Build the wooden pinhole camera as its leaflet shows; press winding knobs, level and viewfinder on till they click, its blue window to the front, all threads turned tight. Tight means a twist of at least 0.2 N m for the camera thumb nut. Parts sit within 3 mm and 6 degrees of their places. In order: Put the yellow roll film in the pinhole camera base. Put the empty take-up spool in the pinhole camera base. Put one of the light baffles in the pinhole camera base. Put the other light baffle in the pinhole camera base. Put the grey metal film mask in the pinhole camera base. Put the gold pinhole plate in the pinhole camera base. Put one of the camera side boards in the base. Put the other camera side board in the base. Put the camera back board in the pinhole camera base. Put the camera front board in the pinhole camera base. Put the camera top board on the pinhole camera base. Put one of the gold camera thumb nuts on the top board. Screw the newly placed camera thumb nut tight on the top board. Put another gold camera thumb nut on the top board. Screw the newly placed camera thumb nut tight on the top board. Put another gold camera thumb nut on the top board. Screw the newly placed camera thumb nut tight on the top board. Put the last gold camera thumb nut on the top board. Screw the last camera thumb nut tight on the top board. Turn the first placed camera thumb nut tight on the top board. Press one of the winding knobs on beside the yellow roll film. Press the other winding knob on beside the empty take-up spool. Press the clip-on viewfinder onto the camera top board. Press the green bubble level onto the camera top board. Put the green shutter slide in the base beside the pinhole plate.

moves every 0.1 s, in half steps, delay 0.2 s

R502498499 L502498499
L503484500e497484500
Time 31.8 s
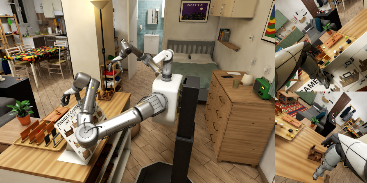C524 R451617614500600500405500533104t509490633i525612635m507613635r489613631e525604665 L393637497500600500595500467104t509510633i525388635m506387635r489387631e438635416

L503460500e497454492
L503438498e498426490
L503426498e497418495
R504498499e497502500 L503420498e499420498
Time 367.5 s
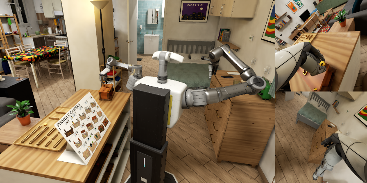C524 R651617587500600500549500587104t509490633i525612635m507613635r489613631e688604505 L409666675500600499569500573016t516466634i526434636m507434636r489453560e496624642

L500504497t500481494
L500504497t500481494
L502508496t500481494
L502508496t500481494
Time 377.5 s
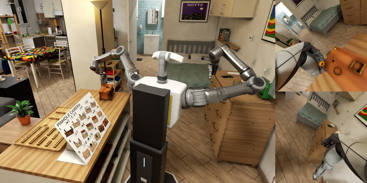C524 R650617587500600500549500587104t509490633i525612635m507613635r489613631e688605505 L409669675499600500447499415017t516467634i526434635m507433635r488453560e462581630

Lt500488497
Lt499488497
Lt499488497
Lt499488497
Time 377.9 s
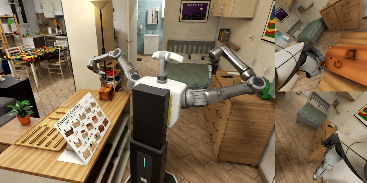C524 R651617587500600500549500587104t509490633i525612635m507613635r489613631e688605505 L409669674500600500426500432017t516466634i526434636m507433635r488453560e457586629

Lt499492498i499505499m500504499
Lt499492498
Lt499492497
Lt499492498m499505498
Lt499492498
Lt499492498
L500496497500498500500t499496499i499502499m500502499
L499496496t500500499i500499500m501500500
L501496494500492500500t500501500m501499500
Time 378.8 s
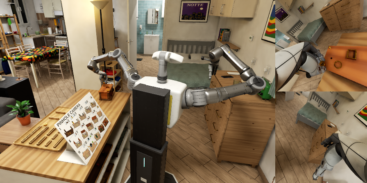C524 R651617587500600500549500587104t509490633i525612635m507613635r489613631e688605505 L409669674500600500427500432017t516467634i526434636m506433636r488453560e457586629

L501498494500484500500m500499500
L501498494500460500500t500501500i500499500
L501498494500430500500t500501500m500499500
L502496496500408500500t499504500i500496500m500497500
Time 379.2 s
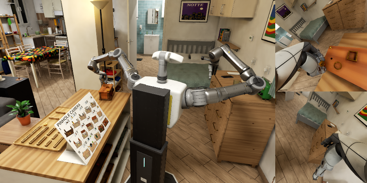C524 R650617587500600500549500587104t509490633i525612635m507613635r489613631e688605505 L408669674500600500433500426021t516468634i526432636m507430636r488453560e458585630

L502496496498400501500t500502500i500496499m500497499e587468513
L503496498500398503500
L503496498500398503500i500498500r500501503
L503496498501398502500m500501500r501503506e613512519
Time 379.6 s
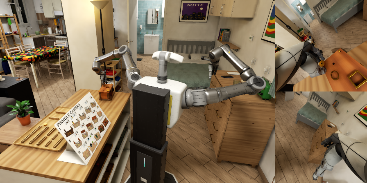C524 R651617587500600500549500587104t509490633i525612635m507613635r489613631e688605505 L409669674501600500491500400027t515471634i526428635m507427635r488453560e471579631

L503498498498400501500r501503507
L503498498498404501500t500501500i499501500r500502507
L503498500500412503500
L501500502500420503500r500500503
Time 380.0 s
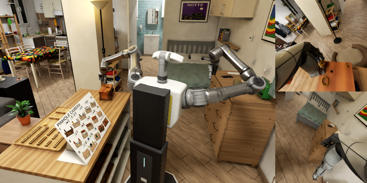C524 R651617587500600500549500587104t509490633i525612635m507613635r489613631e688605505 L409668674502600500558499419027t515471634i526427636m507427635r489456567e491580634

L501500502500424503500
L500500500498422501500
L502502499498416501500e537626508
L500502500497410502500
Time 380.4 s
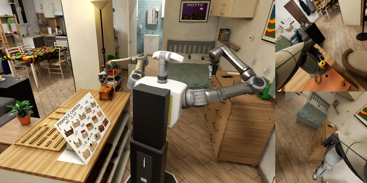C524 R651617587500600500549500587104t509490633i525612635m507613635r489613631e688605505 L409668674501600501593499463028t515471634i525428636m507428635r489457571e509598638

L500502500498402501500
L498502501497398500500e447568508
L497502500497398500500
L496500498497398500500
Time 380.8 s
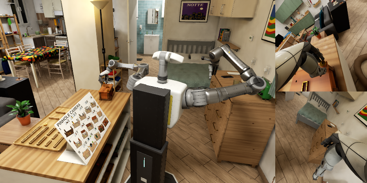C524 R651617587500600500549500587104t509490633i525612635m507613635r489613631e688605505 L409668674500600501596499527028t515471634i525428636m507428635r489457571e512620640

L498500497499398498500e389494509
L498496497499418498500
L499496496499458498500
hold
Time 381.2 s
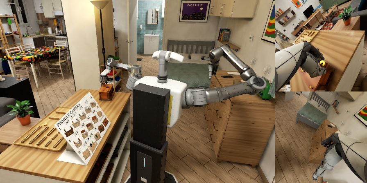C524 R651617587500600500549500587104t509490633i525612635m507613635r489613631e688604504 L409669675499600501555500584028t515471634i525428636m507428635r489457571e495624642

hold
hold
hold
hold
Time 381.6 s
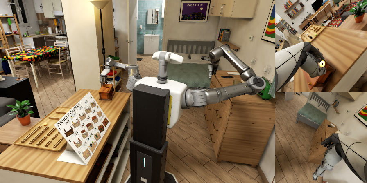C524 R651617587500600500549500587104t509490633i525612635m507613635r489613631e688605505 L409669675499600500546500589028t515471634i525428636m507428635r489457571e488623642

L499498498
hold
L500498497
hold
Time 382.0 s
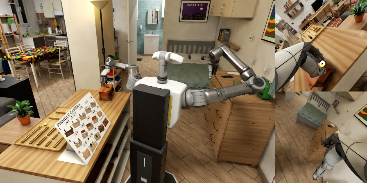C524 R651617587500600500549500587104t509490633i525612635m507613635r489613631e688605505 L409669675500600500546500589028t515471634i525428636m507428635r489457571e488623642

hold
L500498497t500498500i500504500m500503500
L500498497500504500500t501494500i500506500m500507500
L502498499500508500500t501491501i500506500m500505500
L502498499502514499500t501492501m500505500
L502498499502526499500t500500499i500503499m500502499
L500498497500540500500t500496497i499506498m500505498r500500499
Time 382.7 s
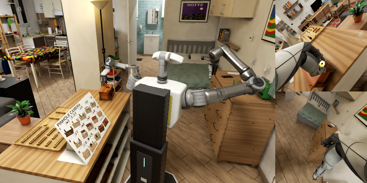C524 R651617587500600500549500587104t509490633i525612635m507613635r489613631e688605505 L409669675500600500548500588019t516467634i526432636m507432636r489457571e488623642

L502500499500566500500t501491496i499508497m499506497r500500497e573510496
L502498499501588502500t501488497e589502494
L503496498501598502500t501489497m500506498r500500497
L502496496500600503500t500490497r500500497e575468492
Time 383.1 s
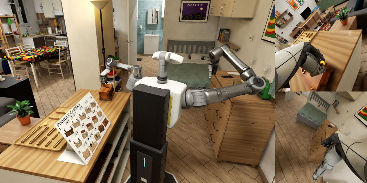C524 R650617587500600500549500587104t509490633i525612635m507613635r489613631e688605505 L409669675501600500571499570017t516466634i526433635m507433635r489457570e497625642

Re500502503 L502496496500598503500t500490497r500500497
L502496496502598503500t500490497r500499497
L501496494502592503500t500490497r500499497
L498496494501586502500t500489497r500499497
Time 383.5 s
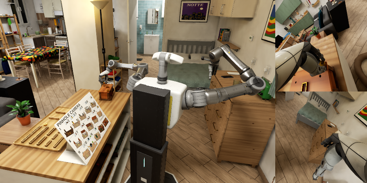C524 R651617587500600500549500587104t509490633i525612635m507613635r489613631e688605505 L409669675501600499600499508016t516466634i526434635m507433635r489457566e512617640

L498496494500580500500t500489497r500499497
L498496494502578499500t500489497
L498496494502582499500t500490497r500499499
L498496494502588499500t500490497r500499499
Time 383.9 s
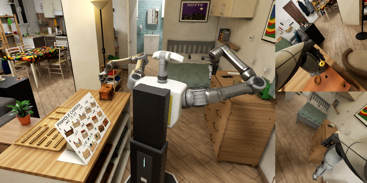C524 R651617587500600500549500587104t509490633i525612635m507613635r489613631e688604505 L409669675500600499586499449016t516466634i526434635m507434635r489455562e507593638

L497496495502594499500t500490497
L497496495502598499500t500490497
L497496495502600499500t500490497e393492480
L497496495502600499500t500490497
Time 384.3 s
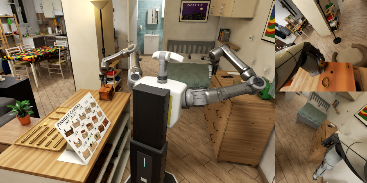C524 R651617587500600500549500587104t509490633i525612635m507613635r489613631e688604505 L409669675500600499542499409016t516465633i526433635m507433635r489454560e487576633

L497496495500600497500t500490497
L497496495500594497500t500490497e417532490
L498496494500562497500t500490497m500506497
Lt500490497
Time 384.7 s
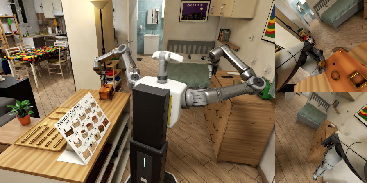C524 R651617587500600500549500587104t509490633i525612635m507613635r489613631e688605505 L409669675499600500473499404016t516465633i526433635m507433635r489454560e468577629

Lt500490497
Lt500491497i498507498
Lt500493498i499505499m500505498
Lt500498500i500502500m500502500
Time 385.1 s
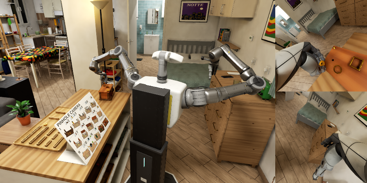C524 R651617587500600500549500587104t509490633i525612635m507613635r489613631e688604505 L408669675500600500448500414016t516465633i526433635m507433635r489454560e461579628

L501496494500496500500t500501500i501500500m500499500
L501496494500488500500i500499500
L501498494500474500500t500501500
L502498496500444500500t500501500i499499500m500499500
L502496496500414500500t500503500i500497500m500498500e573474510
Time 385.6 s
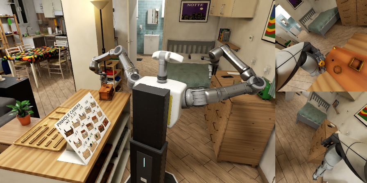C524 R650617587500600500549500587104t509490633i525612635m507613635r489613631e688604505 L408669675500600500451500413019t516467634i527432636m507431635r489454560e461579628

L502496496500398500500t500502500i500497499m500498499
L503496498500394500500i500498499e606494519
L503498498498396501500m500499500r500501502
L503498498500398503500
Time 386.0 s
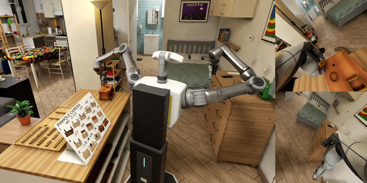C524 R651617587500600500549500587104t509490633i525612635m507613635r489613631e688605505 L409669674501600500502500400024t515469634i527429636m507429635r489454560e474575630

L502498499500406503500t500501500r500502505
L503498500500414503500r500501505
L501498502500418503500t500502500r500501506
L501498502498420501500i499500500r500501505
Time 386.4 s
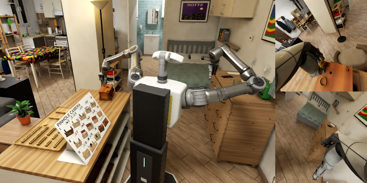C524 R651617587500600500549500587104t509490633i525612635m507613635r489613631e688604505 L409669674501600500567499426025t515469634i526428635m507428635r489455563e496581635

L501500502498418501500
L500502500498412501500m500499500r500500502e533630509
L500502500498404501500
L497500500498398501500r500500501
